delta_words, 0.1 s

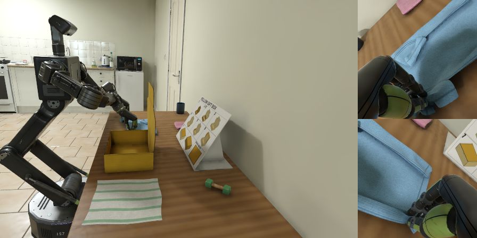R -275 475 1270, 0 100 0, 98 0 18, 0, tips 15 40 125, 22 53 126, 4 51 126, -12 47 122, -28 49 109. L -372 450 1490, 0 100 0, -98 0 -18, 0, tips 14 -40 125, 21 -52 126, 4 -51 125, -13 -47 121, -27 -49 110. Base. Camera 511, 2 29 96, 100 -5 0

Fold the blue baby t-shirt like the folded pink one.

R right 1 up 6 away 1 tipleft 3t501514495i499492497m500496498r500500500l500500500 L right 13 up 8 away 4 tipleft 3t502484494i499510497m500503499r500500500l500500500 B500500500
